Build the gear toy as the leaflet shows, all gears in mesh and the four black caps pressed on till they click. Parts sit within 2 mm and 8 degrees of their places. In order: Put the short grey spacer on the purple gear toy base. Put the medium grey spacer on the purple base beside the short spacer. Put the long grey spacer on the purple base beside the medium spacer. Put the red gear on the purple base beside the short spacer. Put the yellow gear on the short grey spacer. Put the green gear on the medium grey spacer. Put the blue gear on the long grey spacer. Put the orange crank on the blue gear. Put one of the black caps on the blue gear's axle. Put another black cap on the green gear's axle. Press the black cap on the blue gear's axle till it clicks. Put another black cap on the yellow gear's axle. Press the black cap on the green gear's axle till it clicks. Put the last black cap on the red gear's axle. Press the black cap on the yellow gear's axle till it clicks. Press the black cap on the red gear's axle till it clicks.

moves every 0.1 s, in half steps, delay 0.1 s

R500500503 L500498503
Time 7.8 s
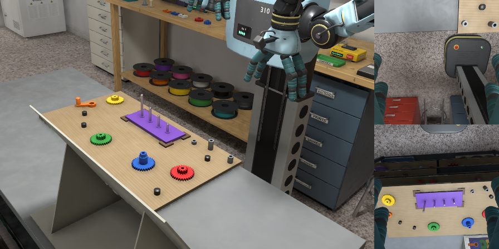C529 R516563545500600500565500424112t519434631i519566631m481566631r481434631e466543590 L552583454500600500435500576112t519566631i519434631m481434631r481566631e627526471

hold
R502506497497504498500
R502514487495512494500
R502526474490522487500e490516513
R501540461486532482500e486522519
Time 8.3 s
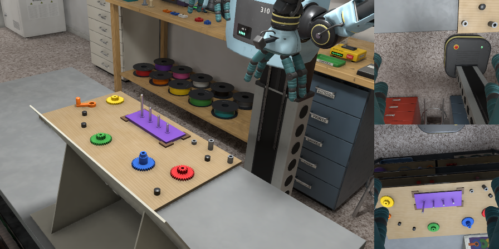C529 R516564543502600498562498422112t519434631i519566631m481566631r481434631e466544590 L552583454500600500435500576112t519566631i519434631m481434631r481566631e627526471

R501552448481540476500e483528527
R498564436477550471500e481536533
R495574426473558465500e477546541
R489584417470564460500e477552548
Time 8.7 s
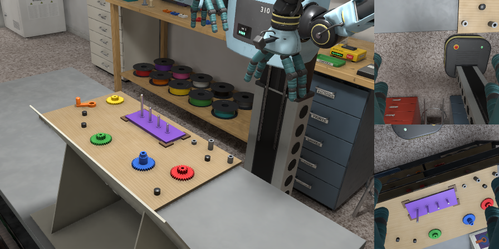C529 R516573534513598487542483411112t519434631i519566631m481566631r481434631e464548593 L552583454500600500435500576112t519566631i519434631m481434631r481566631e627526471

R484590414464570454500e478558556
R481596414464572448500e478562566
R478596419461574441500e483562574
R476592428456570438500e488566580
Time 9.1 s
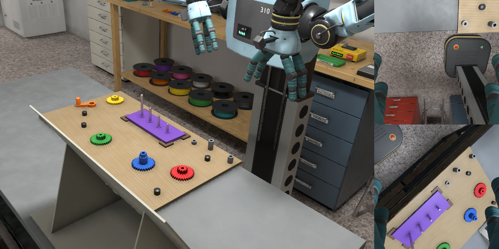C529 R514587519527589463500462407112t519434631i519566631m481566631r481434631e460556601 L552583454500600500435500576112t519566631i519434631m481434631r481566631e627526471

R472568430445560440500e493562584 Le497498500
R467514423419538458500e497552578 Le499498502
R464428414385508494500e502534561 Le497498500
R472342420354480539500e502518541 Le497498500
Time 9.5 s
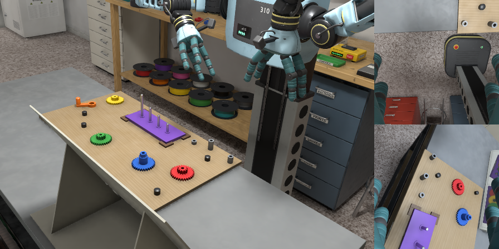C529 R509595506534562429461441429112t519434631i519566631m481566631r481434631e459565612 L552583454500600500435500576112t519566631i519434631m481434631r481566631e627526471

R495284446335460579500e501504526 Le497498500
R526272489332448607500
R554302535340442626500
R569360571355438636500e501486516
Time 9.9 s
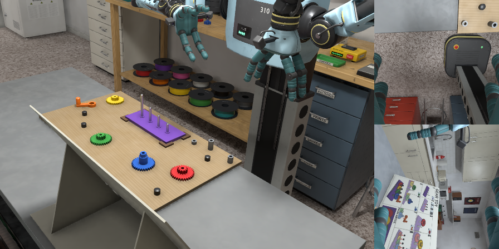C529 R509562496539503408504400498112t519434631i519566631m481566631r481434631e459566618 L552583454500600500435500576112t519566631i519434631m481434631r481566631e627525471

R577432594371436641500e501494516
R573508606391432648500e502492514
R552574608411430651500e502490514
R520624604432428653500e503484510
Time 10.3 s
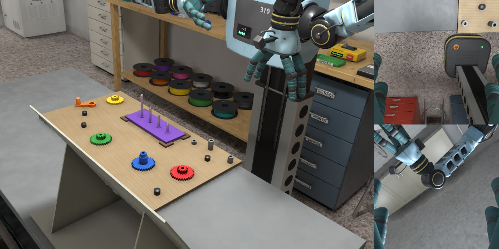C529 R521551510573489432555450567112t519434631i519566631m481566631r481434631e459564620 L552583454500600500435500576112t519566631i519434631m481434631r481566631e627525471

R477656595453430652500e502484511
R433672587471434647500e502484511
R391670581488442640500e502484507
R359654577503450634500e502482507
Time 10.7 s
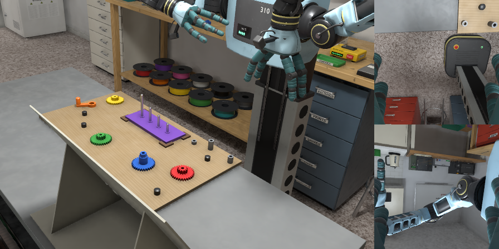C529 R518575526582539459539514591112t519434631i519566631m481566631r481434631e460562623 L552583454500600500435500576112t519566631i519434631m481434631r481566631e627525471

R335628575515458625500e502482507
R327598573523466614500e502484504
R329568570527474602500e502484504
R341544567529482589500e502486504
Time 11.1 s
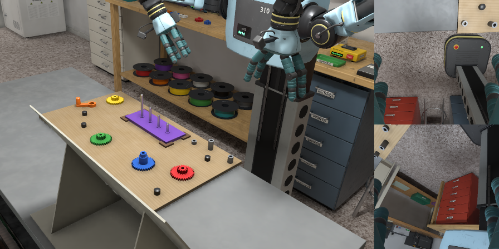C529 R493597538548585478504523597112t519434631i519566631m481566631r481434631e460560625 L552583454500600500435500576112t519566631i519434631m481434631r481566631e627525471

R359524563529488576500e502490501
R382510555526494562500
R407500545523496549500
R433496533518498536500
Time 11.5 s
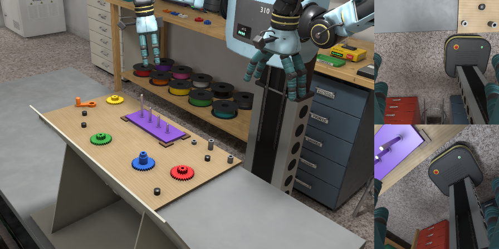C529 R470602548513599494492507599112t519434631i519566631m481566631r481434631e461558627 L552583454500600500435500576112t519566631i519434631m481434631r481566631e627525471

R459494522
R480496513506500512500
R492498507
hold
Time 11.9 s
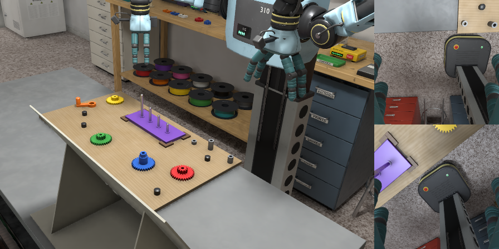C529 R463601551501600500491500600112t519434631i519566631m481566631r481434631e461557627 L552583454500600500435500576112t519566631i519434631m481434631r481566631e627525471

hold
hold
hold
hold
R503498502
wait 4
L500500500498504503500
L499502494495510506500
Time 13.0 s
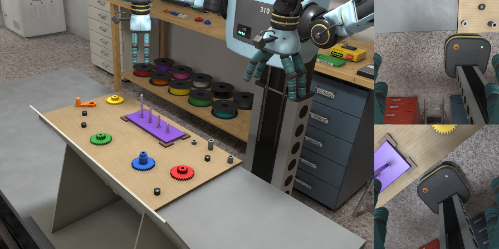C529 R463601551500600500491500600112t519434631i519566631m481566631r481434631e461557627 L552583454500600500435500576112t519566631i519434631m481434631r481566631e627525471

L494506488492520511500e513504502
L490508480487530518500e518504506
L485508474479542525500e527506510
L481508469473554530500e534510511
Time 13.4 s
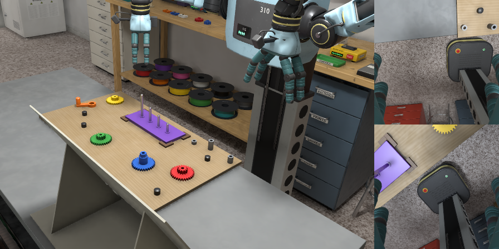C529 R463601551500600500491500600112t519434631i519566631m481566631r481434631e461557627 L551584452495600497442500582112t519566631i519434631m481434631r481566631e629526471

L474506468465568534500e543516512
L467502468455580537500e548522513
L457496474445592541500e552528514
L447488484432602544500e555536513
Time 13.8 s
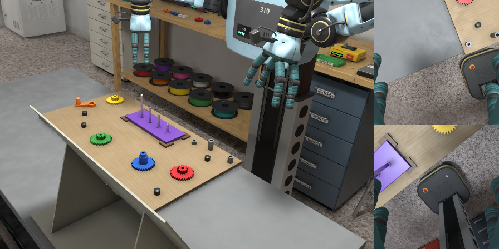C529 R463601551500600500491500600112t519434631i519566631m481566631r481434631e461557627 L547585446475596486472507596112t519566631i519434631m481434631r481566631e635528473

L436478495418612547500e553540512
L426466510400620548500e548548508
L416452523380624551500e542554501
L412430532362618559500
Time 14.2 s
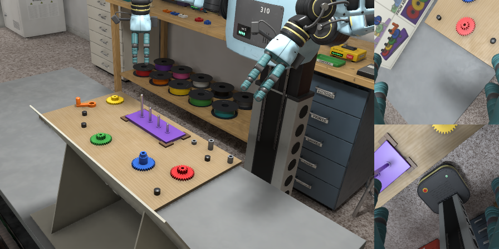C529 R463601551500600500491500600112t519434631i519566631m481566631r481434631e461557627 L536582444441577475522545587112t519566631i519434631m481434631r481566631e643534475

L416402533356602570500
L431382533366582580500
L450378540385568582500
L464392558400562578500e495602464
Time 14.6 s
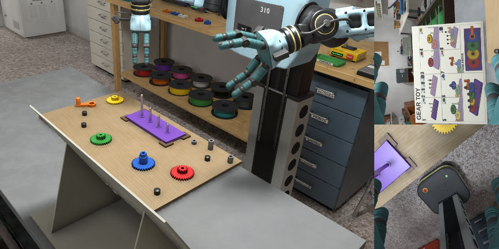C529 R463601551500600500491500600112t519434631i519566631m481566631r481434631e461557627 L522568447407530480528595514112t519566631i519434631m481434631r481566631e648544473

L474418583406564570500e475604457
L479450609404570559500e462604454
L486486634397576548500e450594453
L495520648384580539500e439580455
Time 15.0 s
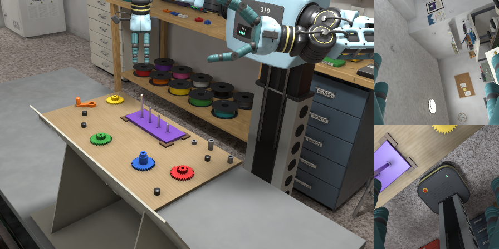C529 R463601551500600500491500600112t519434631i519566631m481566631r481434631e461557627 L517552458401487510484590459112t519566631i519434631m481434631r481566631e646559468

L505556655369584533500e430560456
L517592652357586529500e424538459
L528626637349592523500e418522459
L538650607347594516500e414500461
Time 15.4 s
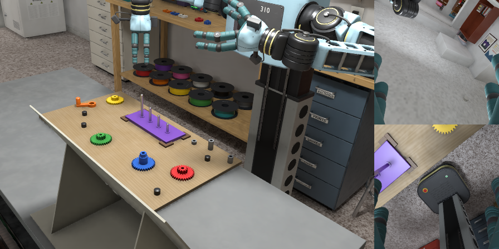C529 R463601551500600500491500600112t519434631i519566631m481566631r481434631e461557627 L517557483419492559444542429112t519566631i519434631m481434631r481566631e637570461

L542662564348592507500e413490466
L545658513354588499500e415474470
L545642469361580489500e419466475
L542616434370570484500e426462483
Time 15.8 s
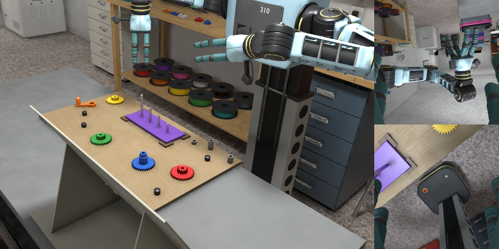C529 R463601551500600500491500600112t519434631i519566631m481566631r481434631e461557627 L523582497454545577411485456112t519566631i519434631m481434631r481566631e624570456

L538588409381560479500e435458487
L532558397393550476500e444454491
L526532395406540475500e449454495
L521512404421530476500e455462497
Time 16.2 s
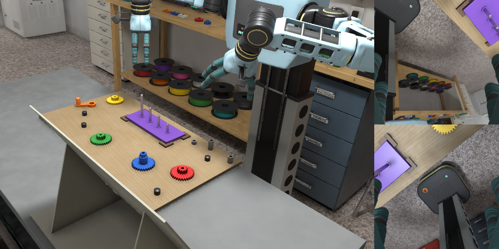C529 R463601551500600500491500600112t519434631i519566631m481566631r481434631e461557627 L530600485483589543402479504112t519566631i519434631m481434631r481566631e615564454

L518500419435522480500e466466499
L514494438452514484500
L510492460467508491500
L504494478479504495500
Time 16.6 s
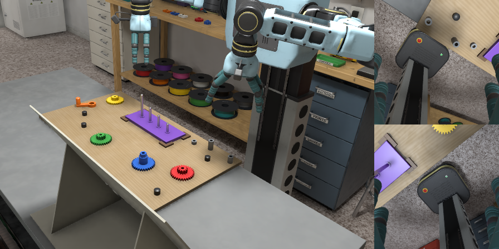C529 R463601551500600500491500600112t519434631i519566631m481566631r481434631e461557627 L533602470498600508403496524112t519566631i519434631m481434631r481566631e610558453

L502496491490502497500
hold
hold
hold
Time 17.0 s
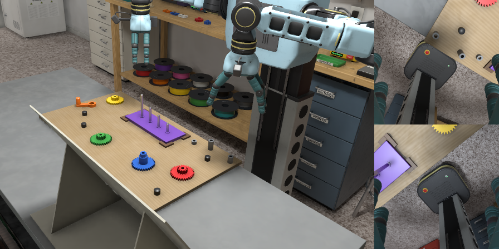C529 R463601551500600500491500600112t519434631i519566631m481566631r481434631e461557627 L534601467500600500403500526112t519566631i519434631m481434631r481566631e608557454

hold
hold
L503498502
L505498504
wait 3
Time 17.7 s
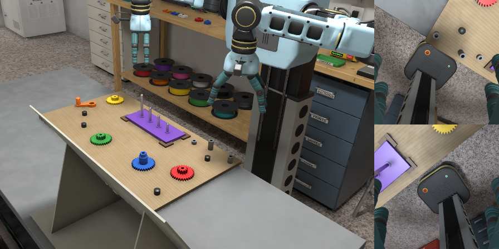C529 R463601551500600500491500600112t519434631i519566631m481566631r481434631e461557627 L534601467500600500403500526112t519566631i519434631m481434631r481566631e609557454

hold
B503499501
B511494503
B523487506
B535481509
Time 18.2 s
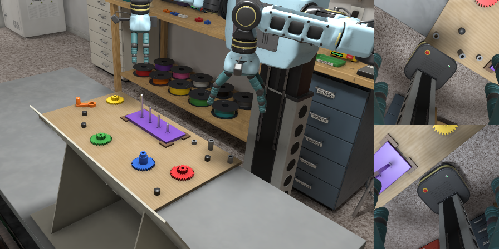C529 R462601551500600500491500600112t519434631i519566631m481566631r481434631e459557626 L534601467500600500403500525112t519566631i519434631m481434631r481566631e607557453

B543477510
B546475511
B544476511
B536480509
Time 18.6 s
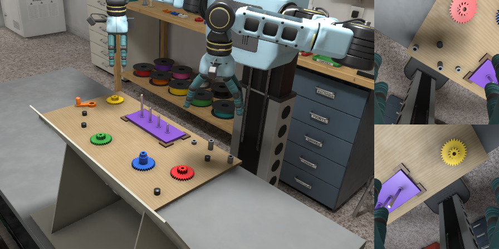C529 R443602543500600500488500599112t519434631i519566631m481566631r481434631e439557618 L516601461500600500403501523112t519566631i519434631m481434631r481566631e592557450

B525486506
B512494503
hold
hold
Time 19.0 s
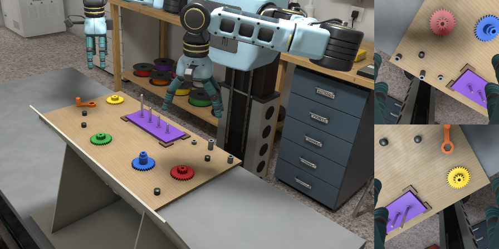C529 R430602538501600500486500599112t519434631i519566631m481566631r481434631e425557613 L505601457501600500402501521112t519566631i519434631m481434631r481566631e582557448

hold
hold
hold
hold
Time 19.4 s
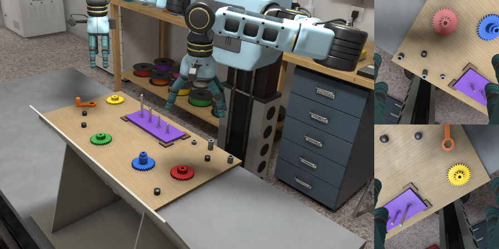C529 R432601538500600500486500599112t519434631i519566631m481566631r481434631e425557613 L507601457500600500402500521112t519566631i519434631m481434631r481566631e582557448

hold
hold
R516504493t500510500i500491500m500491500r500510500 L518506497500504500500t500490500i500510500m500509500r500490500
R530510483500498500500t500512500i500488500m500488500r500512500 L532514490500506500500t500488500i500512500m500512500r500488500
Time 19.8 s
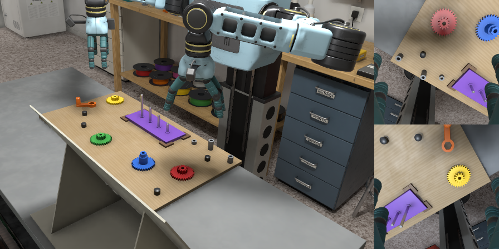C529 R432601538500600500486500599112t519434631i519566631m481566631r481434631e425557613 L507601457500600500402500521112t519566631i519434631m481434631r481566631e582557448

R550516471t500511500i500489500m500489500r500511500 L552522481500510500500t500489500i500511500m500511500r500489500
R566518461500496500500t500511500i500489500m500489500r500511500 L573528474500510500500t500489500i500511500m500511500r500489500
R582522451t500511500i500489500m500489500r500511500 L594536471500510500500t500489500i500511500m500511500r500489500
R594526443500496500500t500511500i500489500m500489500r500511500 L611544469500510500500t500489500i500511500m500511500r500489500
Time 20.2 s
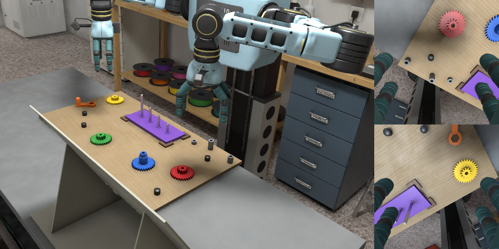C529 R437603534500600500485500599088t519448631i519553631m481553631r481447631e425557608 L513604455500600500403500525088t519552631i519447631m481447631r481553631e589559449

R606528437t500511500i500490500m500489500r500511500 L622550468500510500500t500489500i500510500m500511500r500489500
R614528433498496499500t500511500i500489500m500489500r500511500 L629554469500512500500t500489500i500511500m500511500r500489500
R620530430t500511500i500489500m500489500r500511500e517498387 L633556467500512497500t500489500i500511500m500511500r500489500
R620532430498496499500t500512500i500489500m500489500r500511500e526498384 L630558467500512497500t500488500i500511500m500511500r500489500
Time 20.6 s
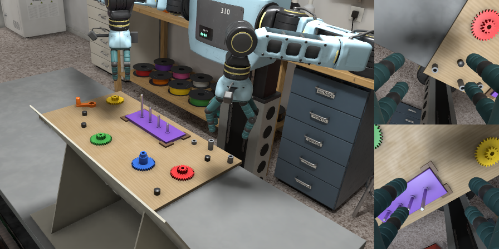C529 R453608524500600501483499599061t519463631i519540632m481540632r481460632e425558594 L531612449499600500405499530061t519537631i519460632m481460632r481540632e608564456

R618534429t500505500i500488500m500488500r500512500 L615556470500510497500t500495500i500512500m500512500r500488500
R618534429t500506499i500495499m500495499r500505499 L595554472500510500500t500494499i500505499m500505499r500495499
R619534427498498499500i500494499m500494499r500506499 L568548481500510500500i500506499m500506499r500494499
R618536429498496499500t500504499i500495499m500495499r500505499 L546540488498510499500t500496499i500505499m500505499r500495499
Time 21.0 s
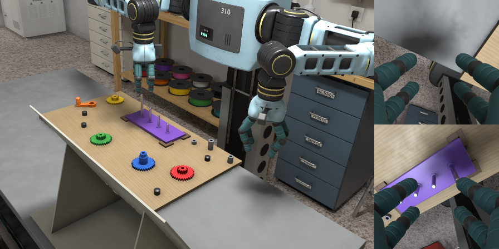C529 R472613512500600501481499598039t519473631i519528632m481528632r481472631e429558575 L550621444500600500407500536039t519527631i519472631m481472631r481528631e623567467

R621540429t500508498i500487497m500487497r500513497 L524526496498508499500t500492498i500513497m500513497r500487497
R621542429496496499500t500502500i500496499m500496499r500504499 Lt500498500i500504499m500504499r500496499
R620540430t500498501i500501501m500502501r500498501 L503502503t500493498i500510497m500510497r500490497
R617538428496496499500 Lt500504502i500495502m500495502r500505502
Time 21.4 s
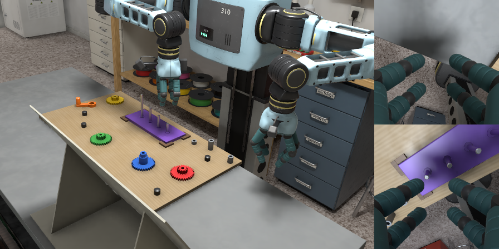C529 R490619500500600502479498598023t519480630i519519629m481519629r481481629e440560557 L556626442500600500409500540023t519520630i519481629m481481629r481519629e626567471

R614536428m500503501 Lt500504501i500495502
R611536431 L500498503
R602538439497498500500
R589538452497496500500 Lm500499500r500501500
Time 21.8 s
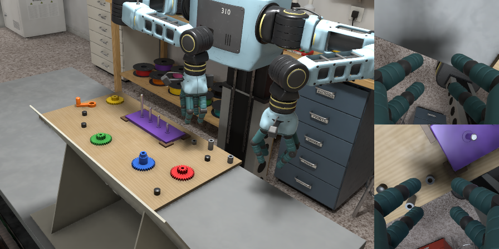C529 R509625488500600501478499598031t519476631i519523631m481523631r481476631e456564543 L556626442500600500409500541029t519523631i519478631m481477631r481523631e626567471

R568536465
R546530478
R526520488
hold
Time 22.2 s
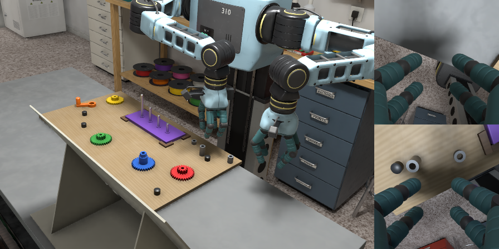C529 R521631481500600501476499597031t519476631i519523631m481523631r481476631e469567537 L556626442500600500409500541031t519524631i519477631m481476631r481523631e626567471

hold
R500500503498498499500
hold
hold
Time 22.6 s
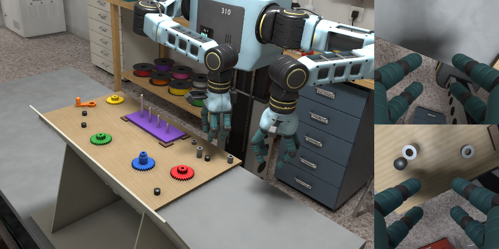C529 R522633480500600500476500597031t519476631i519523631m481523631r481476631e471568536 L556626442500600500409500541031t519524631i519477631m481476631r481523631e626567471

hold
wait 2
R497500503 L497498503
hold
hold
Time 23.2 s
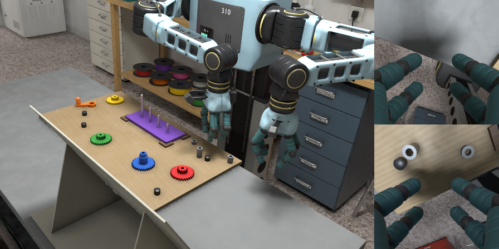C529 R522633481500600500475500597031t519476631i519523631m481523631r481476631e470568536 L556626442500600500409500541031t519524631i519477631m481476631r481523631e626567471

hold
hold
R491502508500516500500
R481506513500530500500
R469514521500542500500
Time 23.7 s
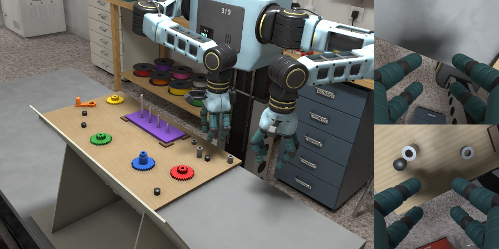C529 R522633481500600500477500597031t519476631i519523631m481523631r481476631e470568536 L555626442500600500409500541031t519524631i519477631m481476631r481523631e626567471

R460520527500546500500
R456522531500546500500
R455522533500546500500
R460518529500548500500
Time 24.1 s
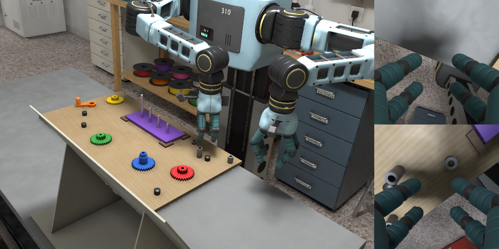C529 R516636484500600500500500600031t519476631i519523631m481523631r481476631e464569539 L555626442500600500409500541031t519524631i519477631m481476631r481523631e626567471

R468514523502546501500
R481508513502534501500
R491504508
hold
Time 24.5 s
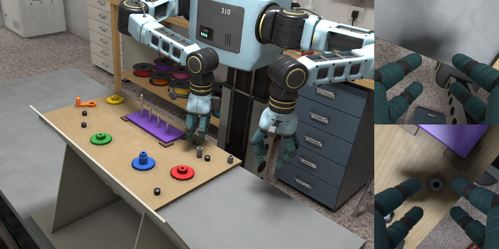C529 R511638487500600500524500597031t519476631i519523631m481523631r481476631e458569541 L555626442500600500409500541031t519524631i519477631m481476631r481523631e626567471

hold
hold
hold
R514510499
R526522493498500499500
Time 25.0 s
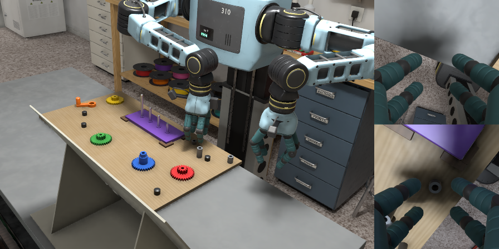C529 R511639488500600501528500596031t519476631i519523631m481523631r481476631e458569542 L555626442500600500409500541031t519524631i519477631m481476631r481523631e626567471

R526528493
R517528496
R507520501
R500514503
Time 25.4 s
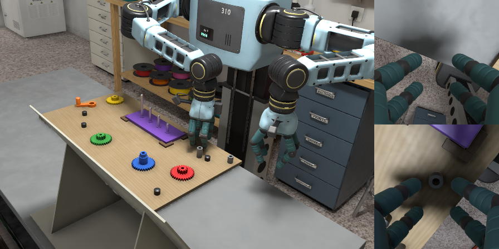C529 R514642486500600500528500596031t519476631i519523631m481523631r481476631e462572540 L555626442500600500409500541031t519524631i519477631m481476631r481523631e626567471

hold
hold
Rt500505500i500495500m500495500r500505500
hold
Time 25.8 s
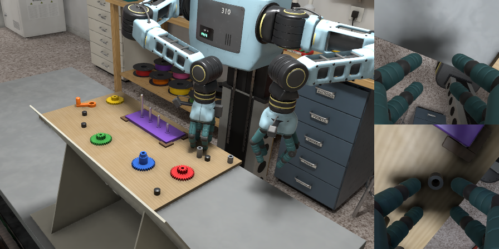C529 R514644486500600500528500596031t519476631i519523631m481523631r481476631e462572540 L555626442500600500409500541031t519524631i519477631m481476631r481523631e626567471

Rt500505500m500495500r500505500
Rt500505500i500495500m500495500r500505500
Rt500505500i500495500m500495500r500505500
Rt500505500i500495500m500495500r500505500
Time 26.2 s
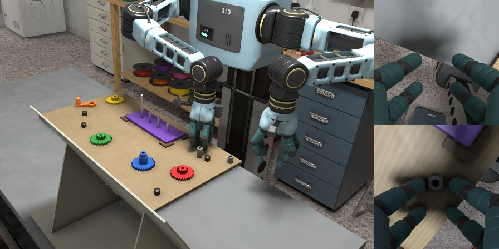C529 R514644486500600500528500596023t519482631i519521631m481518631r481480631e462572540 L555626442500600500409500541031t519524631i519477631m481476631r481523631e626567471

Rt500505500i500494500m500495500r500506500
Rt500505500m500495500r500506500
Rt500505500i500494500m500495500r500506500
Rt500505500i500494500m500495500r500506500
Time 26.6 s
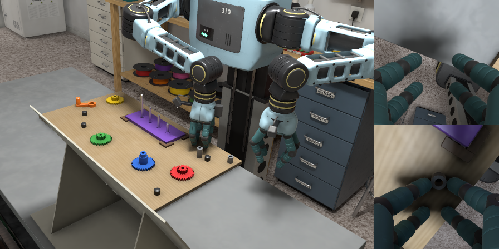C529 R514644487500600500528500596014t519488631i519518632m481512631r481486631e462572540 L555626442500600500409500541031t519524631i519477631m481476631r481523631e626567471

R499504502t500500499i500498499m500495500r500506500 L499500504
R499502502t500499500m500495500r500506500 L489504514
R499496502497498500500t500502500i500497499m500499500r500502500 L477508528
R495482506498490499500t500506499i500492498m500496498r500504498 L462512546
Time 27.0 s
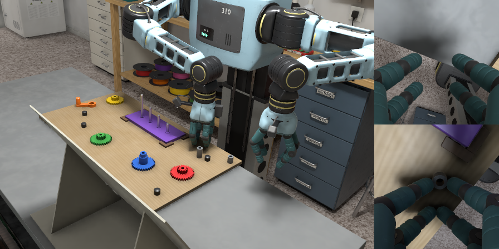C529 R514644486500600500528500596013t519489631i519518631m481507631r481492631e462572540 L555626443500600500409500541031t519524631i519477631m481476631r481523631e626567471

R490468510500480500500t500507498i500491498m500495497r500505497 L451516563
R477454522500474500500i500492498 L438522579
R461448535500470500500t500505498m500496498r500504498 L426528587
R438444550500470500500 L425532588
